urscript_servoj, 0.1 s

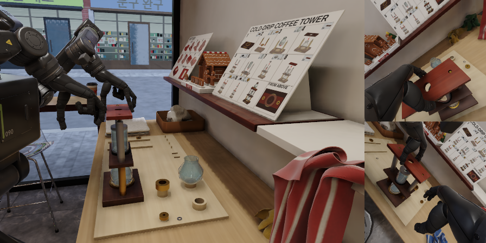R joints 143 56 -104 130 103 -65 42, 361 -132 1092, 0 0 -100, 82 57 0, 73, tips 15 3 124, 24 91 125, 6 91 125, -10 41 65, -22 39 59. L joints 149 25 -112 119 96 -77 105, 410 65 1087, 2 -4 -100, -96 -28 -1, 76, tips 15 -5 125, 23 -96 127, 6 -94 125, -10 -43 56, -22 -42 51. Torso joints 235. Base. Camera 642 -770 1281, 0 96 -27, 100 1 2
servoj([2.4993, 0.9783, -1.8167, 2.2690, 1.7975, -1.1285, 0.7251]) # right
rq_move(62) # right
set_thumb([0.015, 0.003, 0.124]) # right
set_index([0.024, 0.091, 0.125]) # right
set_middle([0.006, 0.091, 0.125]) # right
set_ring([-0.010, 0.041, 0.065]) # right
set_little([-0.022, 0.039, 0.059]) # right
servoj([2.5990, 0.4320, -1.9597, 2.0831, 1.6787, -1.3504, 1.8296]) # left
rq_move(54) # left
set_thumb([0.015, -0.005, 0.125]) # left
set_index([0.023, -0.096, 0.127]) # left
set_middle([0.006, -0.094, 0.125]) # left
set_ring([-0.010, -0.043, 0.056]) # left
set_little([-0.022, -0.042, 0.051]) # left
set_torso([0.235])
set_base([0.000, 0.000, 0.0000])

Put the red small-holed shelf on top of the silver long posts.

set_middle([0.006, 0.090, 0.125]) # right
set_little([-0.021, 0.039, 0.059]) # right
servoj([2.5978, 0.4283, -1.9586, 2.0842, 1.6776, -1.3510, 1.8340]) # left
rq_move(93) # left
set_thumb([0.015, -0.024, 0.124]) # left
set_index([0.023, -0.093, 0.128]) # left
set_middle([0.006, -0.080, 0.124]) # left
set_base([0.000, 0.000, -0.0003])
